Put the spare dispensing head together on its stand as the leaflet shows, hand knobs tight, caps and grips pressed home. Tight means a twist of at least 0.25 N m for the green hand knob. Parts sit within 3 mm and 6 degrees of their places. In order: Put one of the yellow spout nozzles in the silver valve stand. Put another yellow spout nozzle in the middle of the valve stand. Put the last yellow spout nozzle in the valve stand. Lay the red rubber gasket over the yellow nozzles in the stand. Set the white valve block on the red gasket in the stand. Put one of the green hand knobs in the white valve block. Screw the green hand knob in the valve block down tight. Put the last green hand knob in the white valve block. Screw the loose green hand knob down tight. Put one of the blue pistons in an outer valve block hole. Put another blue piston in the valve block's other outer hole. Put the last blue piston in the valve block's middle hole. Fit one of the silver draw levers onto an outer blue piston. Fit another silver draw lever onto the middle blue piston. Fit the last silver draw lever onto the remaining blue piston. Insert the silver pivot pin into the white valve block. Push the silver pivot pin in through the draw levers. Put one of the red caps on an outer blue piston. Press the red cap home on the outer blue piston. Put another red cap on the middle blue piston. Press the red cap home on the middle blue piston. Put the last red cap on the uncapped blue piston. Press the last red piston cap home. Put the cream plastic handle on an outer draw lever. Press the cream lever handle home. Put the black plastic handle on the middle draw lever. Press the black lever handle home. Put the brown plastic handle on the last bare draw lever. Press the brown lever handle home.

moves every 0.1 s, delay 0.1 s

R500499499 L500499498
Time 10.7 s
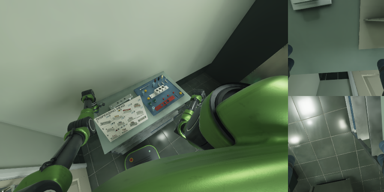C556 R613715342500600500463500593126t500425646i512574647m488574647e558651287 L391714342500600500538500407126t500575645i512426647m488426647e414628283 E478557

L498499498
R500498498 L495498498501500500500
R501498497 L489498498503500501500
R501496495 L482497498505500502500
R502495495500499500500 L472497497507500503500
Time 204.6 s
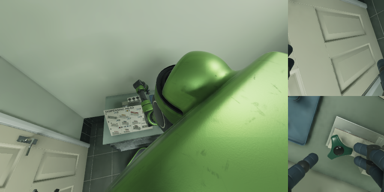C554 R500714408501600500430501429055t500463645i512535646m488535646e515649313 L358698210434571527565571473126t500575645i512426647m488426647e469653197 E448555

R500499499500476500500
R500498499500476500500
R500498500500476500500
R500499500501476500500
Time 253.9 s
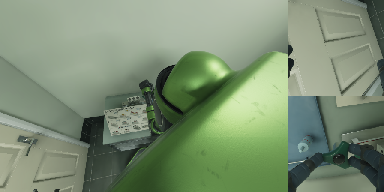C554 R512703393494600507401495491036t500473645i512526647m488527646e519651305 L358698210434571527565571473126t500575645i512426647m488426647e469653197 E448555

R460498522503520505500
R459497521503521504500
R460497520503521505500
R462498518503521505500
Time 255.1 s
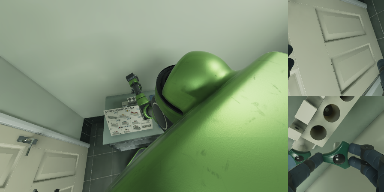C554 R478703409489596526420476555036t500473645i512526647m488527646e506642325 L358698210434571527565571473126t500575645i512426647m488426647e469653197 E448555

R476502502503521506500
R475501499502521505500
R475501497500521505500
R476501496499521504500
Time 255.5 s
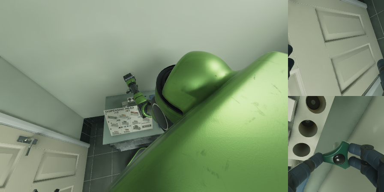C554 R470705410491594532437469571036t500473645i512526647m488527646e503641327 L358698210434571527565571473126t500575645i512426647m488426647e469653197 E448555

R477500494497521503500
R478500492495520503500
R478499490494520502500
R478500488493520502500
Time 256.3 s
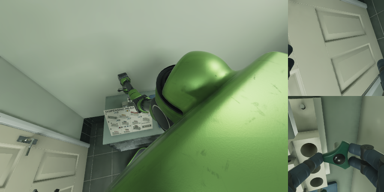C554 R455706404500597523478477595036t500473645i512526647m488527646e495634335 L358698210434571527565571473126t500575645i512426647m488426647e469653197 E448555

R481500486491520502500
R480500485491519502500
R479501483491519502500
R479502480491518502500
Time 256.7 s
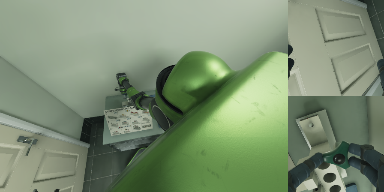C554 R449706400502599513500487599036t500473645i512526647m488527646e492630338 L358698210434571527565571473126t500575645i512426647m488426647e469653197 E448555

R482503476492515502500
R485504474492511501500
R490504477494507501500
R494503483496504501500
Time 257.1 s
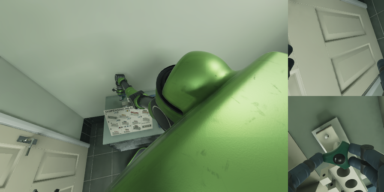C554 R443708392502600504517496599036t500473645i512526647m488527646e491630337 L358698210434571527565571473126t500575645i512426647m488426647e469653197 E448555

R497502489
hold
hold
hold
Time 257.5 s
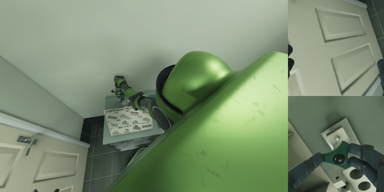C554 R441709389502600501519499598036t500473645i512526647m488527646e491631336 L358698210434571527565571473126t500575645i512426647m488426647e469653197 E448555

hold
R501501499 L501502499
R501507499e499504502 L501508499e499506500
R501514499e499512502 L501515499e499514500
R501517499e499517501 L501518499e499519500
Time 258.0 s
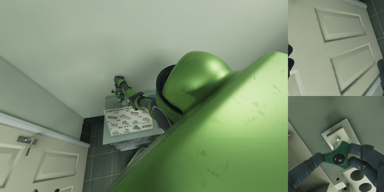C554 R441711389502600501519499598036t500473645i512526647m488527646e491632336 L358700210435571527565571473126t500575645i512426647m488426647e469654197 E448555

R501514499 L500514499
hold
hold
R501499499 L501501499
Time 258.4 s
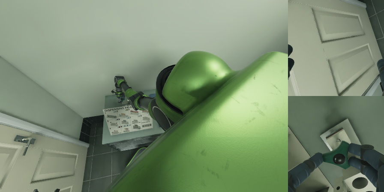C555 R444713391502600501519499598036t500473645i512526647m488527646e493634338 L360702212435571527565571473126t500575645i512426647m488426647e471656199 E448555

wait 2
R500500500
R499502500501500500500
R499503500
R499503500502500500500
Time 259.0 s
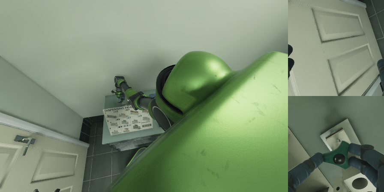C555 R444714391502600501519498598036t500473645i512526647m488527646e492634338 L360703213435571527565571473126t500575645i512426647m488426647e471657199 E448555

R500501500
hold
hold
hold
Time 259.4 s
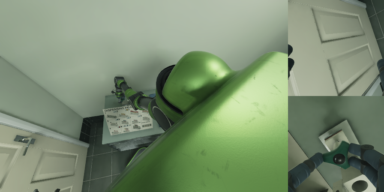C555 R444715391502600503520497598036t500473645i512526647m488527646e493634338 L360702213435571527565571473126t500575645i512426647m488426647e471657199 E448555

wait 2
R500500499
R500502499
R500505499
R501506499
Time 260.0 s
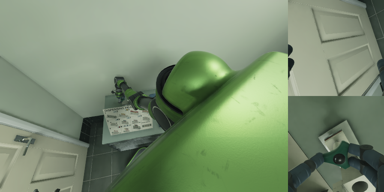C555 R443715391502600503520497598033t500474644i512525646m488525646e492634338 L360702213435571527565571473126t500575645i512426647m488426647e471657199 E448555

R501507499i500488497m500488497
R501505499
R502504498t500512497i500488497
hold
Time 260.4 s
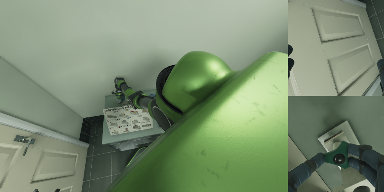C555 R443718391502600503519497598031t500475644i512523646m488524646e492633339 L360703213435571527565571473126t500575645i512426647m488426647e471657199 E448555

R501500499i500489497
hold
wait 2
R501501499500503500500
R501501499500506500500
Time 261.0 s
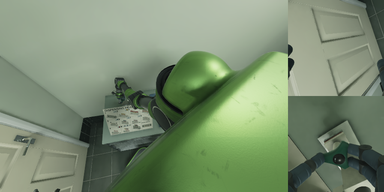C555 R443718392502600503520497598031t500475644i512523646m488524646e492633339 L360703213435571527565571473126t500575645i512426647m488426647e471657199 E448555

R501502499500513500500
R500502499500519500500
R500502499500523500500
R499502499500525500500
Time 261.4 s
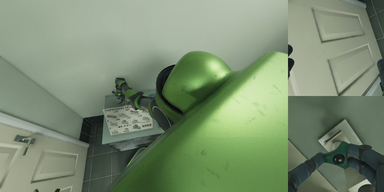C555 R443718392503600503537497593031t500475644i512523646m488524646e493635338 L360703213435571527565571473126t500575645i512426647m488426647e471657199 E448555

R499502499500526500500
R500502498500526500500
R500502499500526500500
R499501499500526500500
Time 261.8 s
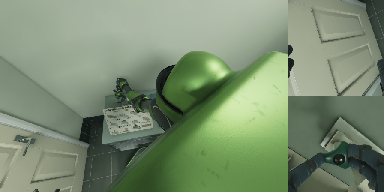C555 R443718392503600502561496579031t500475644i512523646m488524646e496639334 L360703213435571527565571473126t500575645i512426647m488426647e471657199 E448555

R499501499500526501500
R500501499500525501500
R500501499500525501500
R500501498500525500500
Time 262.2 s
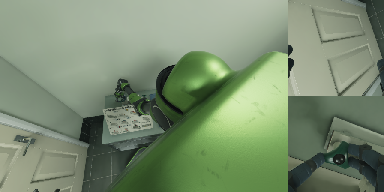C555 R442718392504600501581497559031t500476644i512523646m488524646e499642330 L360702213435571527565571473126t500575645i512426647m488426647e471657199 E448555

R500501498500526500500
R499501498500526500500
R500501498500526501500
R500502498500526501500
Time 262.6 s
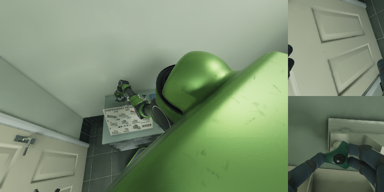C555 R442718392504600500594496533031t500476644i512523646m488524646e502645326 L360702213435571527565571473126t500575645i512426647m488426647e471657199 E448555

R500502499500526501500
R500502499500526500500
R500502499500525500500
R500501499500525500500
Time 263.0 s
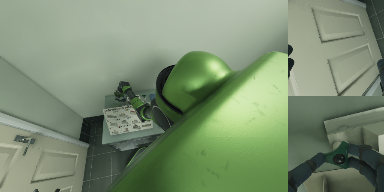C555 R442718393503600499600497505031t500476644i512523646m488524646e504647322 L360702213435571527565571473126t500575645i512426647m488426647e471657199 E448555

R500501499500525500500
R499501499500526501500
R499501499500526501500
R499501499500526501500
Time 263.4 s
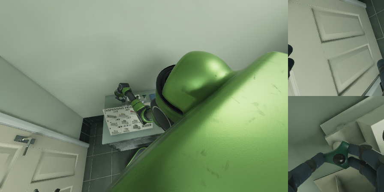C555 R442718393503600498597497477031t500476644i512523646m488524646e505649319 L360702213435571527565571473126t500575645i512426647m488426647e471657199 E448555

R499501498500526500500
R499501498500526500500
R500501498500526500500
R500502498500525500500
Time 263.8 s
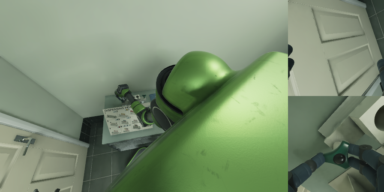C555 R442718393502600497587497450031t500476644i512523646m488524646e506650316 L360702213435571527565571473126t500575645i512426647m488426647e471657199 E448555

R500502498500520501500
R500502498500515501500
hold
hold
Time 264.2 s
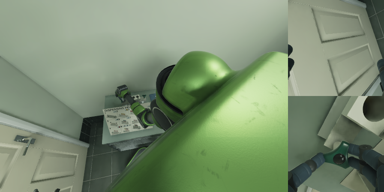C555 R442718394501600497576497435031t500476644i512523646m488524646e506651315 L360702213435571527565571473126t500575645i512426647m488426647e471657199 E448555

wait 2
Rt500509497i500492498m500491497
Rt500503499i500497499m500497499
Rt500499500i500501500m500501500
Rt500498500i500502500m500502500
Rt500497500i500503500m500503500
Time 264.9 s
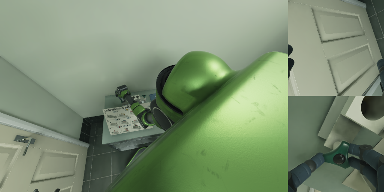C555 R442718393501600497575497434034t500474644i512525646m488526646e506651315 L360702213435571527565571473126t500575645i512426647m488426647e471657199 E448555

Rt500496500i500504500m500504500
Rt500490500i500509500m500509500
Rt500492501
hold
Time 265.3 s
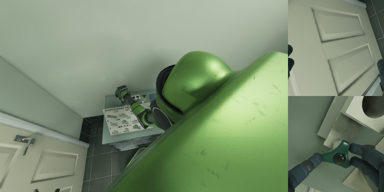C555 R442719393501600497575497434047t500467645i512531646m488532646e507651314 L360703213435571527565571473126t500575645i512426647m488426647e471657199 E448555

Rm500502501
hold
R501495499
R501490500
R501486499501500500500
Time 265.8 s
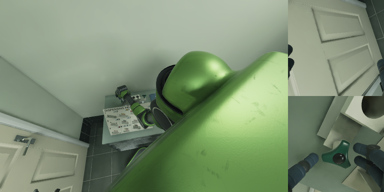C555 R442718393501600497575497434054t500464645i512535646m488536647e507651314 L360703213435571527565571473126t500575645i512426647m488426647e471657199 E448555

R500486499501499500500
R500488498501494500500
R500490498501488500500
R500493499501482501500
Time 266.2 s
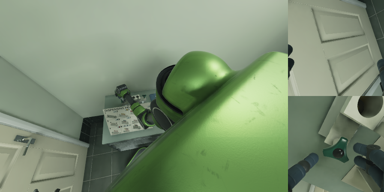C555 R442714393501600498577498436054t500464645i512535646m488536647e507651314 L360702213435571527565571473126t500575645i512426647m488426647e471657199 E448555

R500496499501478501500
R500497499501476501500
R500498499501476501500
R500498499501476501500
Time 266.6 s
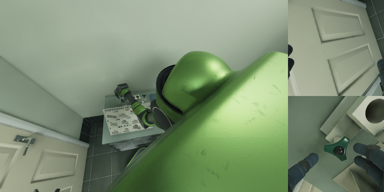C555 R442713393501600499590499457054t500464645i512535646m488536647e507651315 L360703213435571527565571473126t500575645i512426647m488426647e471657199 E448555

R500499499501476501500
R501499498501476501500
R501499498500476500500
R502499499500476500500
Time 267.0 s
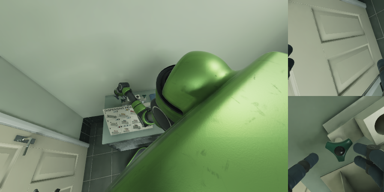C555 R442713392500600500598500483054t500464645i512535646m488536647e507650317 L360703213435571527565571473126t500575645i512426647m488426647e471657199 E448555

R502499499500476500500
R502499499500476500500
R501499498499476500500
R501499498499476500500
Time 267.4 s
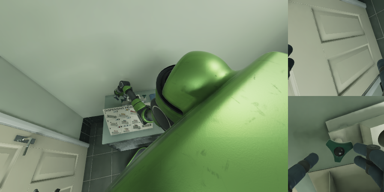C555 R442713392500600501600500510054t500464645i512535646m488536647e505648321 L360703213435571527565571473126t500575645i512426647m488426647e471657199 E448555

R501499498499475500500
R501499499500476500500
R501499499500476500500
R501499499500476500500
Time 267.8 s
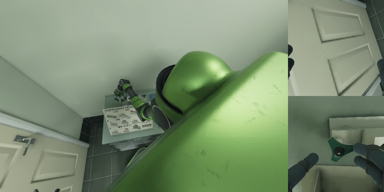C555 R442713392500600500593500537054t500464645i512535646m488536647e503646325 L360702213435571527565571473126t500575645i512426647m488426647e471657199 E448555

R501498499500476500500
R501499498500476500500
R501499498500476500500
R501499498499476500500
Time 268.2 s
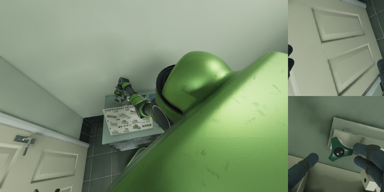C555 R442713392500600501580500560054t500464645i512535646m488536647e501643329 L360702213435571527565571473126t500575645i512426647m488426647e471657199 E448555

R501498498499476500500
R502499498499476500500
R502499498500476500500
R502499498500476500500
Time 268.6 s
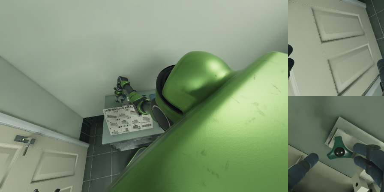C555 R443713391500600500560500580054t500464645i512535646m488536647e498640334 L360703213435571527565571473126t500575645i512426647m488426647e471657199 E448555

R501499498500476500500
R501500498500476500500
R501502499500476500500
R501504499500480500500
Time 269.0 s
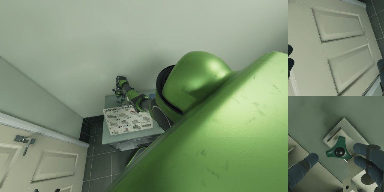C555 R443713391500600500536500593054t500464645i512535646m488536647e495636337 L360702213435571527565571473126t500575645i512426647m488426647e471657199 E448555

R501506500500485500500
R502508499
R502509499500496500500
R502509499
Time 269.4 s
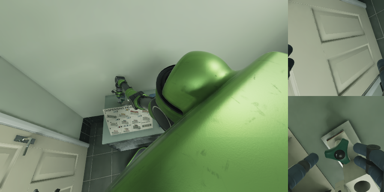C555 R443715391500600500521500598054t500464645i512535646m488536647e492633339 L360703213435571527565571473126t500575645i512426647m488426647e471657199 E448555

R502508498
R501505499
hold
hold
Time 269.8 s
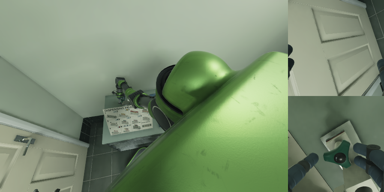C555 R443718391500600500520500598054t500464645i512535646m488536647e492632340 L360702213435571527565571473126t500575645i512426647m488426647e471657199 E448555

Rt500504500i500496500m500495499
Rt500505500
Rt500505500i500496501m500495500
Rt500505500i500496500m500495500
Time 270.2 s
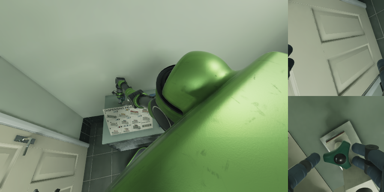C555 R443718391500600500520500598046t500468645i512531646m488531646e492632340 L360702213435571527565571473126t500575645i512426647m488426647e471657199 E448555

Rt500505500i500496500m500496500
Rt500505500i500495500m500495500
Rt500505500i500495500m500501500
Rt500502500i500499500m500498500
Rt500508498i500495499m500494499
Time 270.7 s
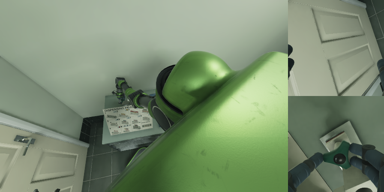C555 R443718391500600500520500598038t500473645i512528647m488529647e492632340 L360702213435571527565571473126t500575645i512426647m488426647e471657199 E448555

Rt500513495i500490497m500488497
Rt500513496
R501499499i500489497m500488497
Rt500513496
hold
Ri500489497m500488497
hold
Rt500514496i500488497m500487497
R501499499500501500500
R501499499500504500500
R500499499500509500500
